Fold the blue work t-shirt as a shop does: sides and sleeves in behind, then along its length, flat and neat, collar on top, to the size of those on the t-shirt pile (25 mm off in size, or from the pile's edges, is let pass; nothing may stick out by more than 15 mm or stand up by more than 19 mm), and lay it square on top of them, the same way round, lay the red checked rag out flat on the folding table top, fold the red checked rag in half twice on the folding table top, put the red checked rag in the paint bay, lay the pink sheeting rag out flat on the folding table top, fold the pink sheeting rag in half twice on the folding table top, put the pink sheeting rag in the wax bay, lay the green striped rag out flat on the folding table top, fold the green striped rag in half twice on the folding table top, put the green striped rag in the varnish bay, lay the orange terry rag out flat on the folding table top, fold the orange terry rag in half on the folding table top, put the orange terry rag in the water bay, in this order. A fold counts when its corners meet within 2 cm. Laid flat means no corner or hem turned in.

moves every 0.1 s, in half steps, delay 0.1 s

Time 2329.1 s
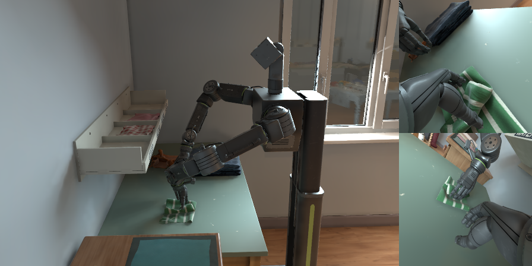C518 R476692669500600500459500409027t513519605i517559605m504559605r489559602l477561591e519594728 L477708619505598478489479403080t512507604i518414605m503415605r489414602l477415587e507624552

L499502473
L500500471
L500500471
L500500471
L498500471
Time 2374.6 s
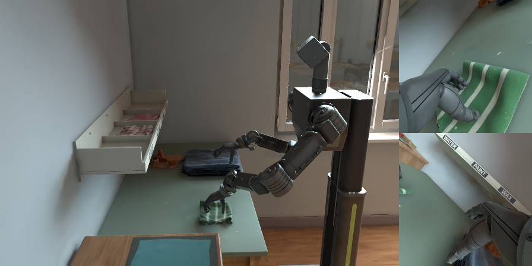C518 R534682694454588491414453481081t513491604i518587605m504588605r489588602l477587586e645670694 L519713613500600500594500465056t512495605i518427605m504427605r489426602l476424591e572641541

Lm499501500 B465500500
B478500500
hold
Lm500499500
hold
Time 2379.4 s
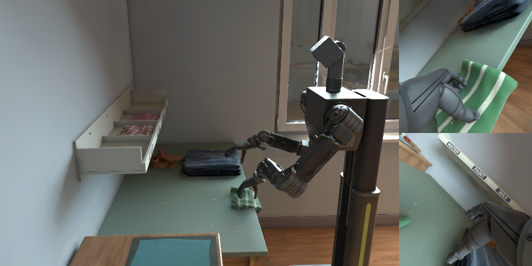C518 R544682694454588491414453481081t513491604i518587605m504588605r489588602l477587586e655670694 L556712645500600500594500465056t513495604i518426605m503427606r489426602l476424591e587655562

L499454488
L497444474501500503500m500499500
L493442459503500508500
L489446444506500511500e492476437
L487454434507500514500
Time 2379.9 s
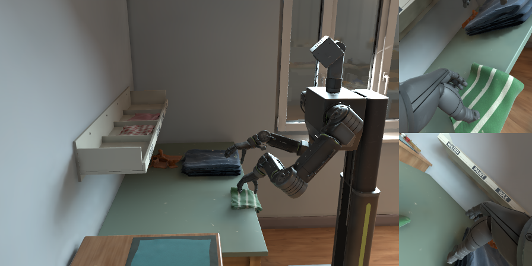C518 R544682694454588491414453481081t513491604i518587605m504588605r489588602l477587586e655670694 L554701638496600502594505465057t513495604i518426605m503426605r489426602l476424591e585652555

L485462427506500516500
L485468424506500516500
L485470423504500515500
L485470423505502513500
L485470423505502513500e520464419
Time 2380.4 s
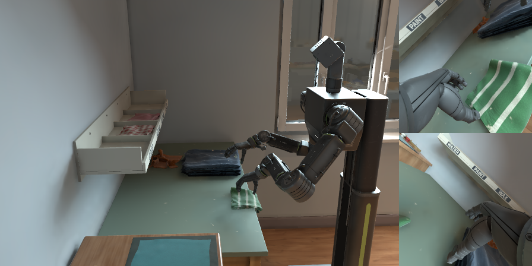C518 R544682694454588491414453481081t513491604i518587605m504588605r489588602l477587586e655670694 L551695625486599505593515465057t513495604i518426605m503426605r489426602l476424591e588647539

L484472420505502513500e524460421
L486474421506504511500
L486476421506504511500
L486478421506506511500
L485480418504506511500
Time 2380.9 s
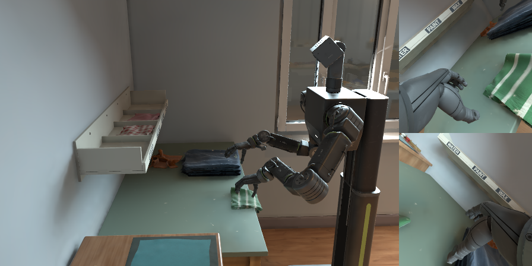C518 R544682694454588491414453481081t513491604i518587605m504588605r489588602l477587586e655670694 L547689607477597510589525463057t513495604i518426605m503426605r489426602l476424591e595639523

L487482419504506511500
L488484422504506511500
L489490429505506509500e540456448
L490494436503504508500
L492498450502504505500
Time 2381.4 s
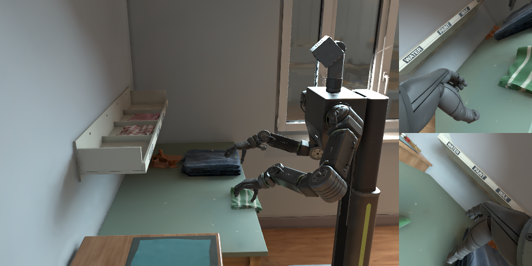C518 R544682694454588491414453481081t513491604i518587605m504588605r489588602l477587586e655670694 L544686592471595514586532460057t513495604i518426605m503426605r489426602l476424591e604630510

L495498464
L498498481501502503500
hold
hold
hold
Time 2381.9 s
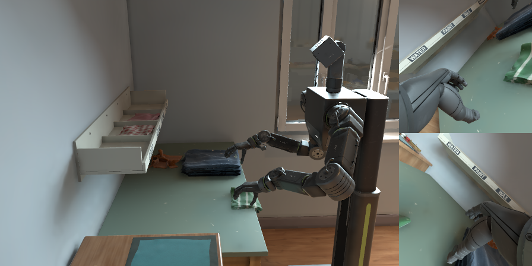C518 R544682694454588491414453481081t513491604i518587605m504588605r489588602l477587586e655670694 L544686588470594515585533460057t513495604i518426605m503426605r489426602l476424591e607627508

R510500498498500504500
R519502493498502508500
R533504487498504514500
R545506479497506521500
R558510470494506526500
R568514463495508531500e597460495
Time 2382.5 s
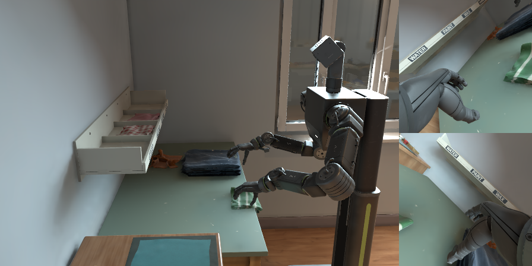C518 R549683691447584491418446484081t513491604i518587605m504588605r489588602l477587586e665668690 L544686588470594515585533460057t513495604i518426605m503426605r489426602l476424591e607627508

R570518458494508532500
R569522455495510535500
R567524452494512532500
R564528448495512531500
R562530443496512531500e515464567
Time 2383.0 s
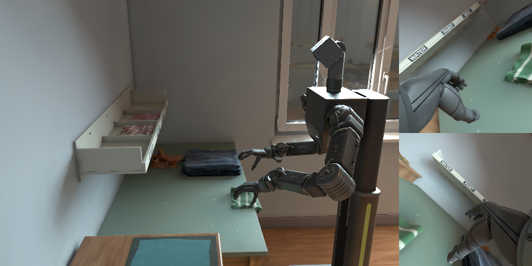C518 R563687681427567493433426492081t513491604i518587605m504588605r489588602l477587586e681657699 L544686588470594515585534460057t513495604i518426605m503426605r489426602l476424591e606627508

R559530439496510531500e501482540 L500500500
R554530437498510532500
R550530435498508532500
R545532433499508530500
R541534431498508528500e473528477
